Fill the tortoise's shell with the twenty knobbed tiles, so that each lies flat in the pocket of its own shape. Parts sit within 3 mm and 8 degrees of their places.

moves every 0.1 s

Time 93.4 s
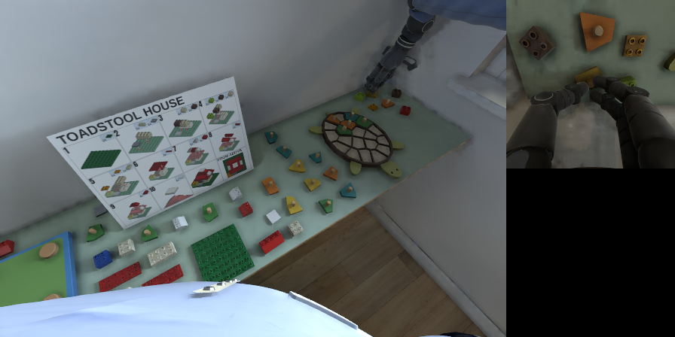C555 R631647456488599507415493447002t500486676i515513679m485508677e626535342

hold
Ri500491497
hold
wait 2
R499494499
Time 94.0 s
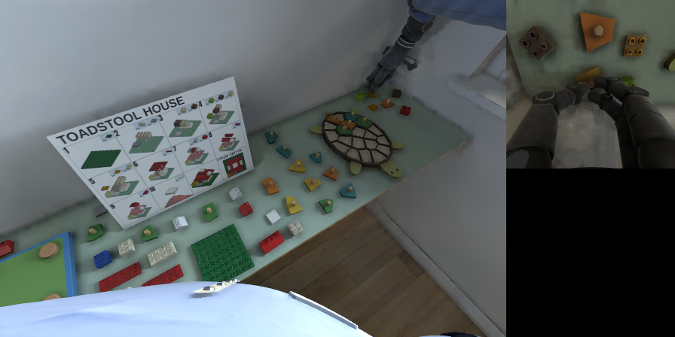C555 R631647456488599507415493447000t500487676i515513679m485506676e626535342

R499489499
R499482499
R498477497500499500500t500504498i500492497m500502500
R495471492500498500500t500502499i500494498m500503501
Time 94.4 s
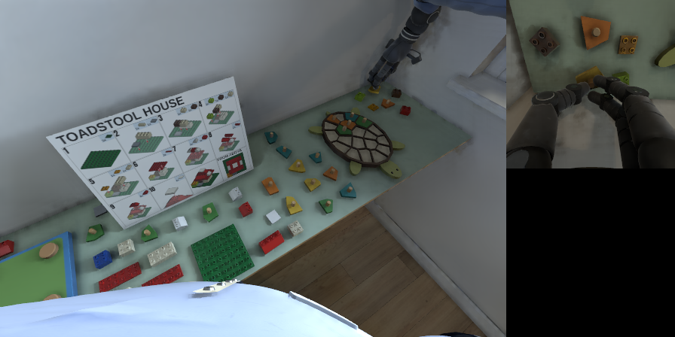C555 R630640456488599507416493446000t500487676i515513679m485506676e627531341

R492469485500497500500
R487476474500496500500
R482488465499495500500
R480495460499495500500t500504499i500493498
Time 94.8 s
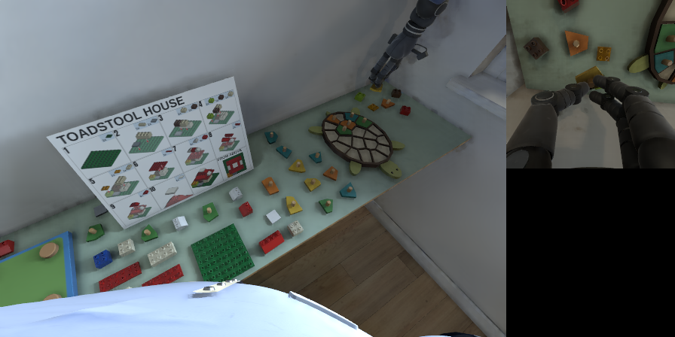C555 R624632445488599506419494441002t500486676i515513679m485508677e637522332

R479497460499495500500t500505498i500493497m500499499
R479498460499494501500t500506498i500492497
R479498460499494501500t500507497m500498499
R480498460499494501500i500491497m500498500
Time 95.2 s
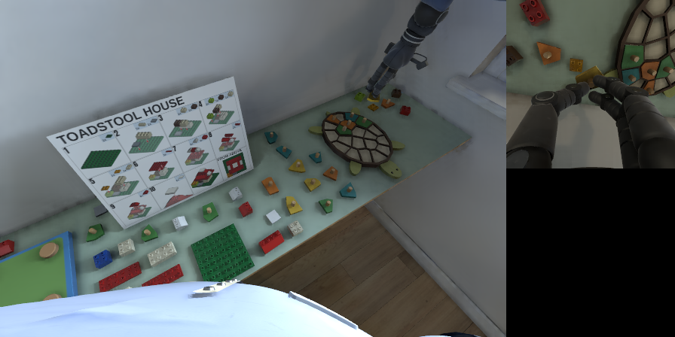C555 R616631428488599505424494435001t500487676i515513679m485507676e650518321

R480499459499494501500
R480498460499494501500i500491496e517497481
R480497460499493501500
R479498461499493501500
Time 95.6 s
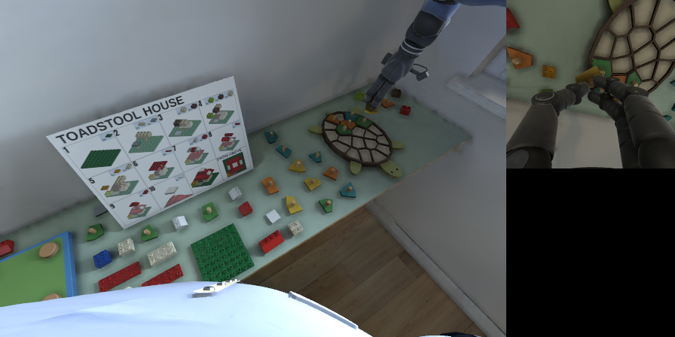C555 R608631411487599504431494428000t500487676i515513679m485506676e658515311

R479498461499494500500
R480498461499495500500e512498485
R480499461499495501500
R481500461499495501500
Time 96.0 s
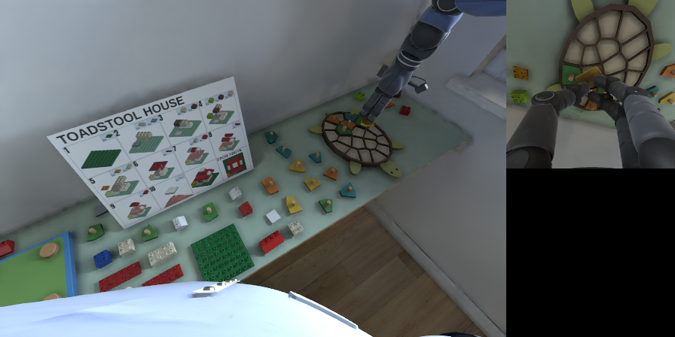C555 R599631395486599503437494423000t500487676i515513679m485506676e664514304

R482502462499495501500
R485507469499496500500e508504491
R489514479499497500500
R493516489t500505498m500501500
